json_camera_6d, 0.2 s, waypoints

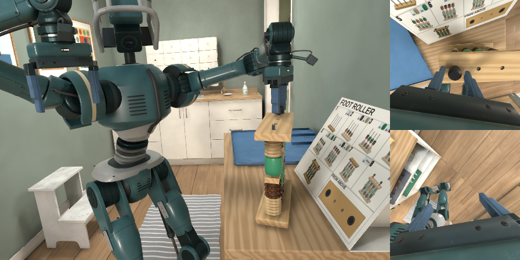R -271 -61 566, 7 97 25, -67 23 -71, 110. L 250 -67 777, 6 97 24, -60 23 -76, 45. Base. Camera 408, -7 -97 -25
{"right": {"position": [-0.271, -0.061, 0.566], "rotation": [0.742, 0.116, -0.661, -0.667, 0.227, -0.709], "gripper": 0.110}, "left": {"position": [0.250, -0.067, 0.777], "rotation": [0.794, 0.097, -0.600, -0.604, 0.232, -0.763], "gripper": 0.045}, "base": [0.000, 0.000, 0.000]}

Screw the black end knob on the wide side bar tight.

{"right": {"position": [-0.271, -0.061, 0.566], "rotation": [0.742, 0.116, -0.661, -0.667, 0.227, -0.709], "gripper": 0.110}, "left": {"position": [0.250, -0.066, 0.778], "rotation": [0.794, 0.097, -0.600, -0.604, 0.232, -0.762], "gripper": 0.043}, "base": [0.000, 0.000, 0.000]}
